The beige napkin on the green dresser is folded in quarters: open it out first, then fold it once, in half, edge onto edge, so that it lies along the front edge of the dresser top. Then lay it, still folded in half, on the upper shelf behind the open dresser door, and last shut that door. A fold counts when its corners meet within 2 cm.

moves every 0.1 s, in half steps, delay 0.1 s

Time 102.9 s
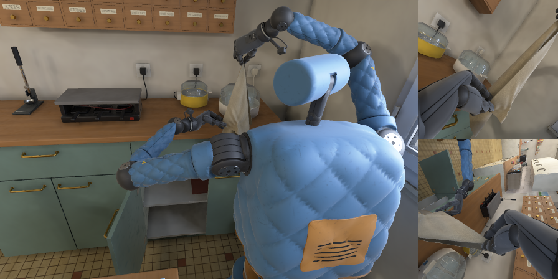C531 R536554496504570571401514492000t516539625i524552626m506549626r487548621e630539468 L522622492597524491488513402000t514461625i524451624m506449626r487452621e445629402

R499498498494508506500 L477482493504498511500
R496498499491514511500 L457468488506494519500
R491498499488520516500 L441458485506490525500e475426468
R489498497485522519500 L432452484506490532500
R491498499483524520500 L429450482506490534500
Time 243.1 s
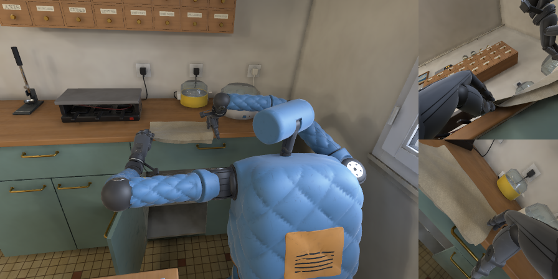C531 R513642507515599503469502595096t517490623i529603625m506603625r482603621e592601485 L439644491509520597499598480000t516462625i524449625m506450625r487453621e445623374

R503500497
R503500497
Ri500504499
R502502499i501505498
hold
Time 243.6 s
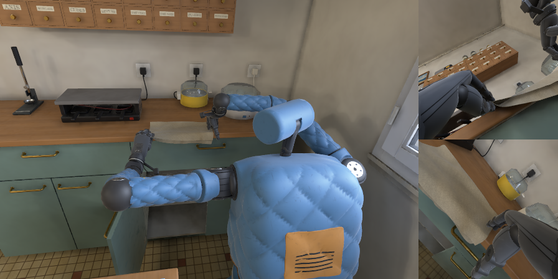C531 R513642507515599503469501595095t517490623i528600625m506603625r482603621e592601485 L439644491509520597499598480000t516462625i524449625m506450625r487453621e445623374

R503502497i500504499
R503504497
Ri500504499
hold
R502502499
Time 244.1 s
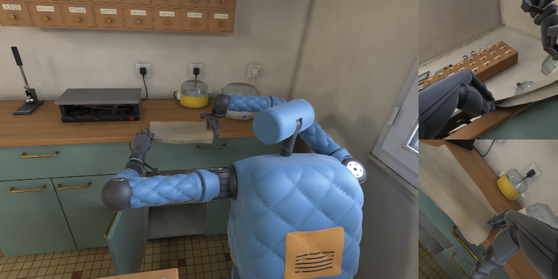C531 R513643507515599504469501595096t517490623i529606624m506603625r482603621e593601485 L439644491509520597499598480000t516462625i524449625m506450625r487453621e445623374

hold
Ri500499500
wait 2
R504504499
R505504494
R506504492i500500499
R505504488
R504504486i500499500
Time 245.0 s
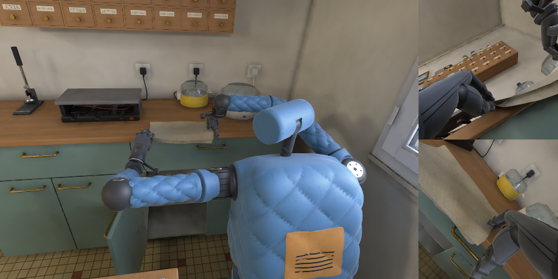C531 R513643507514599504469500595096t517490623i529604624m506603625r482603621e593601485 L439644491509520597499598480000t516462625i524449625m506450625r487453621e445623375

R505504484
R505504484
R506504486
R504502486i500498500
R505502488i500498500
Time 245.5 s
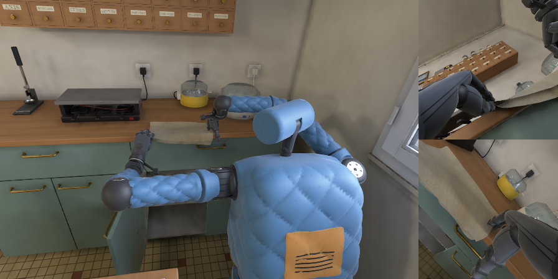C531 R513643504514599505469500595096t517490623i529604624m506603625r482603621e593600485 L439644491509520597499598480000t516462625i524449625m506450625r487453621e445623374

Ri500499500
Ri500500499
R503504497i500501499
Ri500502499
hold
Ri500503498
Ri500503498
R503504501i500504498
R502504506
R501504510i501505498
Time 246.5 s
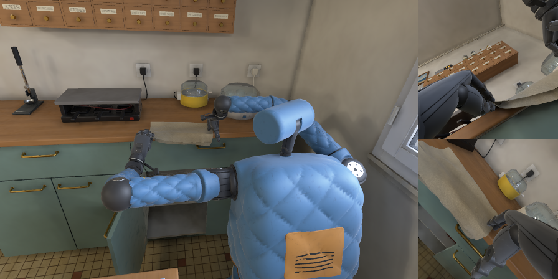C531 R513643503514599504469500595096t517490623i529603625m506603625r482603621e593600485 L439644491509520597499598480000t516462625i524449625m506450625r487453621e445623374

R502504514i501505497
R502504514i501506497
R502504514
R504504511
R503502510
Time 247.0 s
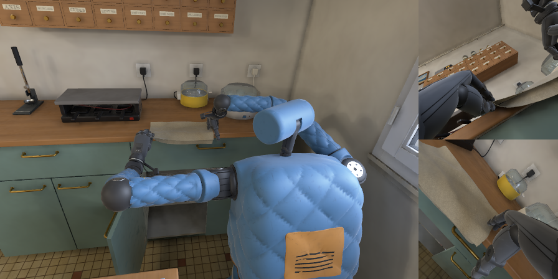C531 R513643507515599504469501595096t517490623i529605624m506603625r482603621e593601486 L439644491509520597499598480000t516462625i524449625m506450625r487453621e445623375

hold
hold
R504496499
R504486499
R503474497
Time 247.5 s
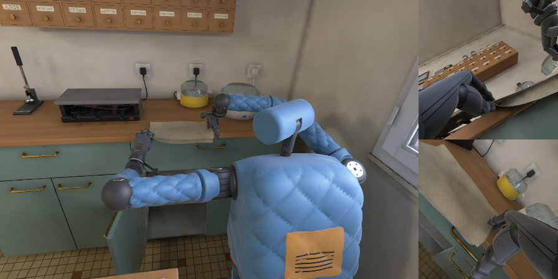C531 R513642508515599504469501595096t517490623i529605624m506603625r482603621e593602486 L439644492509520597499598480000t516462625i524449625m506450625r487453621e445623375

R503466495i500501500
R503476495i500499500
R503490497i500498501
Re497498497
hold
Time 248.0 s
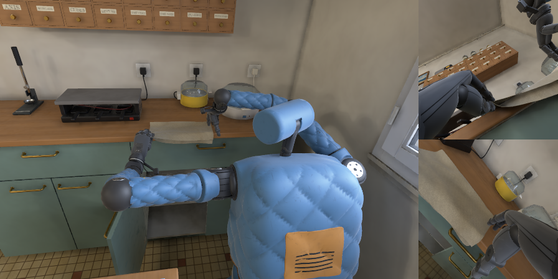C531 R513638507515599503469502595096t517490623i529604624m506603625r482603621e592600484 L439644491509520597499598480000t516462625i524449625m506450625r487453621e445623374

hold
hold
hold
R503494497505500503500i500498500m500499500
R503490497513496507500t500506501i499493500m500493500r501494500
R505484494519492513500t500511501i499488500m500488500r501489500
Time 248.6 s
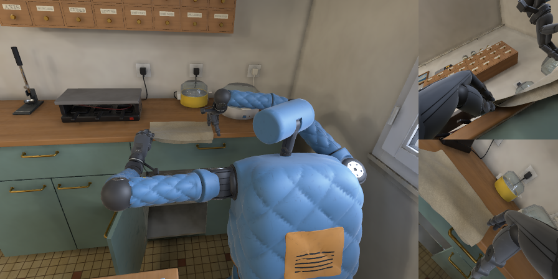C531 R513637508515599505469500595096t517490623i529603625m506603625r482603621e593599484 L439644491509520597499598480000t516462625i524449625m506450625r487453621e445623374

R504480492524490518500t500514500i499488500m500488500r501489500
R504480492529490518500t500511500i500495500m500490500r501489500
R504480492529488518500t500503500i500495500m500495500r500496500
R504482492529488518500t500502500i500499500m500499500r500496500e530480503
R503486491527490521500t500506500i500496500m500499500e526484502
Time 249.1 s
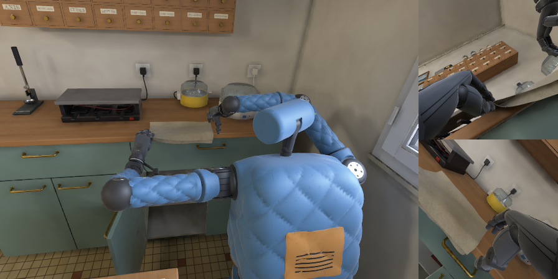C531 R513633507499596528462473589067t517505624i527590625m506588625r484589621e601594486 L439644491509520597499598480000t516462625i524449625m506450625r487453621e445623374

R505494488527490521500t500501500i500499500e519502513
R506500486527488519500t500502500i500497500m500498500e514518523
R506506486527488519500t500499500i500500499m500499500e511518522
R506508486527490521500i500501500e504522520
R505510484527490521500t500499500i500501500e499532523
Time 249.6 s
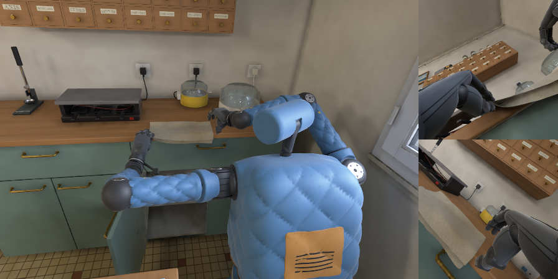C531 R513632505477583551461444573062t517507624i527586625m506587625r484588621e607593489 L439644492509520597499598480000t516462625i524449625m506450625r487453621e445623374

R506512486527490521500e498538526
R506514486529490520500e495540525
R508520485529490518500e490544522
R508526485529490518500e486552523
R508530485529492520500e483558520
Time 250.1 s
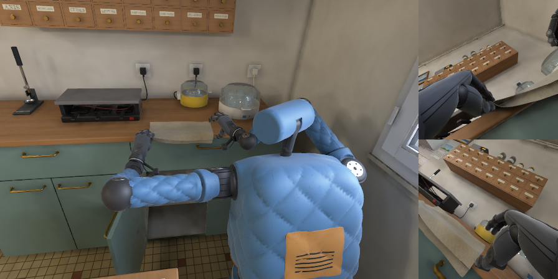C531 R513635502458561567468421552063t517507624i527587625m506587625r484588621e606603495 L439644491509520597499598480000t516462625i524449625m506450625r487453621e445623374

R508534487527492521500e483558518
R507532487527492521500e484558516
R503540497529494520500e481568514
R500544506527494521500e483570512
R498538507522496516500e485558507
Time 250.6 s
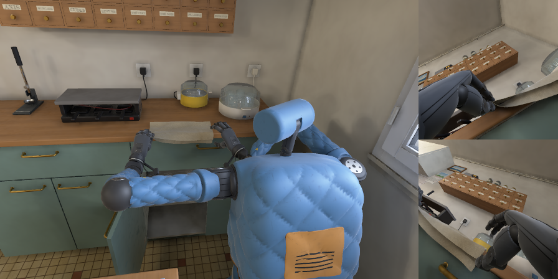C531 R514644499443532576482405526063t517507624i527587625m506587625r484588621e601618500 L439644491509520597499598480000t516462625i524449625m506450625r487453621e445623374

R500524506514498510500e490542503
R501510502508500506500e497524503
hold
R501498497500500500500
R501496497
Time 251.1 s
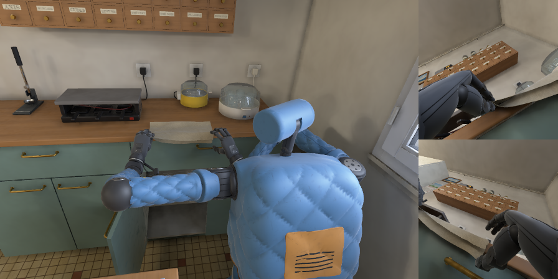C531 R513650501440517578490401514063t517507624i527587625m506587625r484588621e599628501 L439644491509520597499598480000t516462625i524449625m506450625r487453621e445623374

hold
hold
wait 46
R500490500
R497482503e511506507
R494478508500498500500e516510510
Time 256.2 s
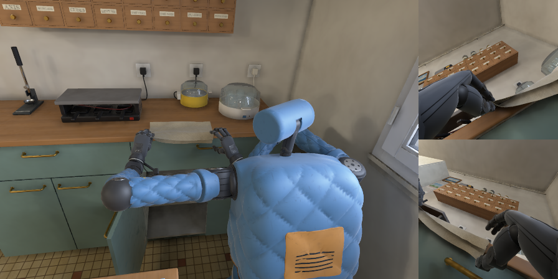C531 R513650501440518578490402514063t517507624i527587625m506587625r484588621e599627501 L439644491509520597499598480000t516462625i524449625m506450625r487453621e445623374

R492480513e516510510
R489484518e514518510
R488494521e514530512
R488496523e511530509
R491494519e511522507
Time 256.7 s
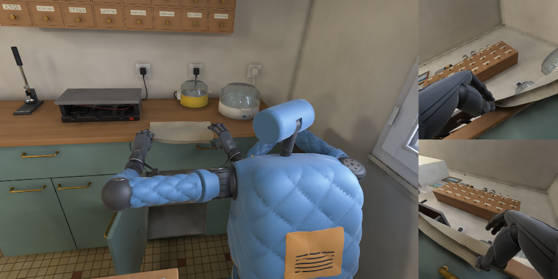C531 R510646505439518577489402514063t517507624i527587625m506587625r484588621e603632503 L439644491509520597499598480000t516462625i524449625m506450625r487453621e445623374

R495492510e508518504
R499492503e505516503
R501490496e505516503
R503490491e503516503
R505488488t500502500e503516503
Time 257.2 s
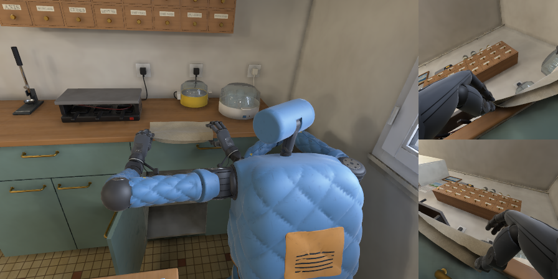C531 R508645508439518577489402514065t517505624i527587625m506587625r484588621e605636504 L439644491509520597499598480000t516462625i524449625m506450625r487453621e445623374

R505488488e503516501
R504486486e504516501
R505488488e505516503
R505486490e505514503
R504486492e503514501
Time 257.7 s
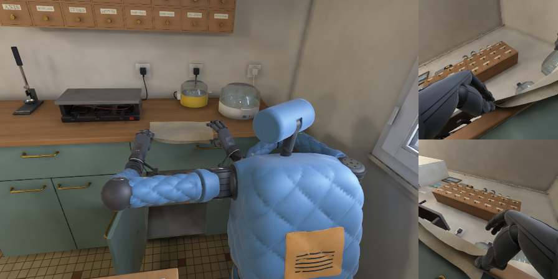C531 R509642505439518577489402514064t517506624i527587625m506587625r484588621e606640505 L439644491509520597499598480000t516462625i524449625m506450625r487453621e445623374

R504486492e503514501
R503490495e504516501
Re503512501
hold
hold
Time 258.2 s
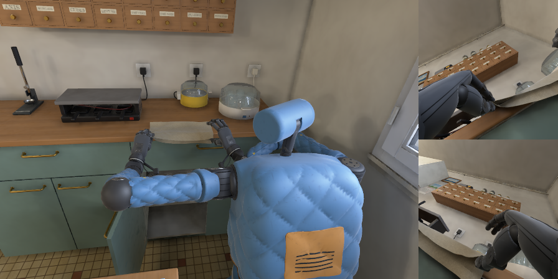C531 R509640504439518577489402514064t517506624i527587625m506587625r484588621e606643505 L439644491509520597498598480000t516462625i524449625m506450625r487453621e445623374

hold
R503496497
hold
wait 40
Rt500502500i500497500m500497500r500498500
Rt500504500i499495500m500495500r500496500e502510499
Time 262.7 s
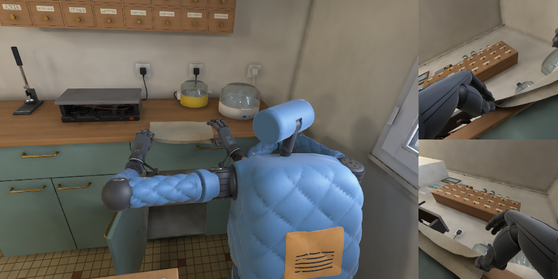C531 R509640504439518577489402514064t517506624i527587625m506587625r484588621e606643505 L439644491509520597499598480000t516462625i524449625m506450625r487453621e445623374

R501498497t500504500i499495500m500495500r500496500
Rt500504500i500495500m500495500r500495500e502514499
Rt500504500i500495500m500495500r500495500
Rt500504500i500495500m500495500r500495500
R504496499t500504500i500495500m500495500r500495500
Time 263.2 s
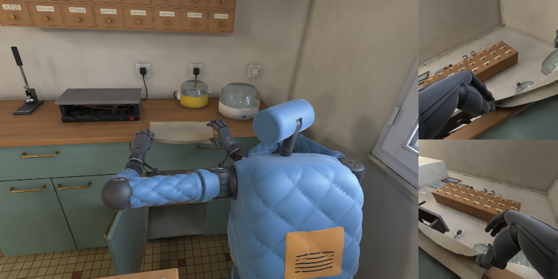C531 R509641504439518577489402514052t517511624i527580625m506580625r484582621e607645505 L439644491509520597499598480000t516462625i524449625m506450625r487453621e445623374

Rt500504500i500495500m500495500r500495500
Rt500504500i500495500m500495500r500495500
Rt500504500i500495500m500495500r500494500
Rt500504500i500495500m500495500r501494500
Rt500504500i500495500m500495500r501494500
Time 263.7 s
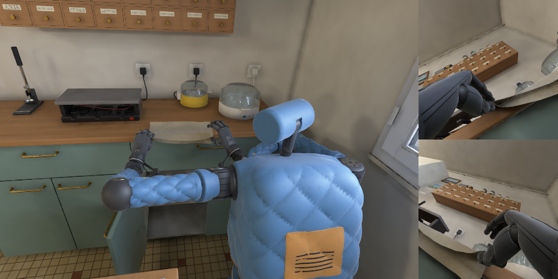C531 R509640504439518577489402514039t517517624i526573625m506573625r485574621e607645505 L439644491509520597499598480000t516462625i524449625m506450625r487453621e445623374

Rt500505500i500495500m500495500r501494500
Rt500505500i500495500m500495500r501494500
Rt500505500i500495500m500495500r501494500
Rt500505500i500495500m500495500r501494500
Rt500505500i500495500m500495500r501494500
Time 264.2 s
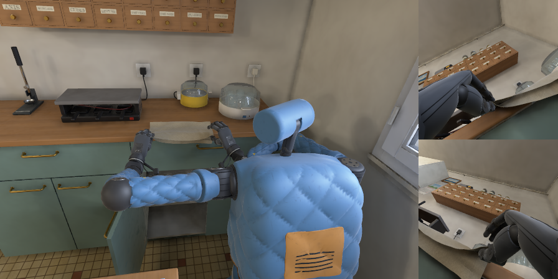C531 R509640504439518577489402514025t517523624i525565625m506565625r486565621e607645505 L439644491509520597499598480000t516462625i524449625m506450625r487453621e445623374

Rt500505500i500495500m500495500r501494500
Rt500506500i500495500m500495500r501494499
Rt500506500i500495500m500495500r501494499
Rt500506500i499495500m500495500r501494500
Rt500506500i499495500m500495500
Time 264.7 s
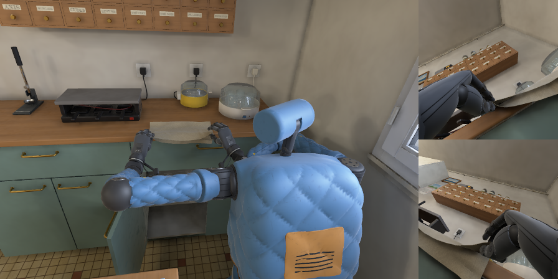C531 R509640504439518577489402514010t517531624i524558625m506558625r487556621e607645505 L439644491509520597499598480000t516462625i524449625m506450625r487453621e445623374

Rt500506500i499494500m500495500r500495500
Rt500506500i499494500m500494500r500495500
Rt500506500i499494499m500494500
Rt500506500
Rt500508499
